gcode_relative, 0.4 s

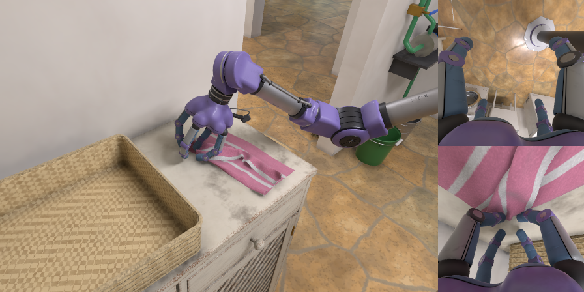R 750 -455 1027, 39 -2 -92, 63 74 25, 42, tips 0 -30 178, 30 0 178, 0 32 179, -32 0 179. L 328 364 1309, 0 0 -100, 0 -100 0, 195, tips 0 110 179, 110 0 179, 0 -110 179, -110 0 179. Camera 851 246 1632, -19 -74 -64, -98 22 4

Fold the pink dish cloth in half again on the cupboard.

T1 G91 G1 X-4.6 Y-5.6 Z-1.8 A0.0 B0.0 C0.0 S26.6
T1 M100 (thumb) 0.0 7.3 0.0
T1 M100 (index) -6.9 0.2 0.4
T1 M100 (middle) 0.0 -7.1 0.2
T1 M100 (ring) 6.2 0.0 0.1
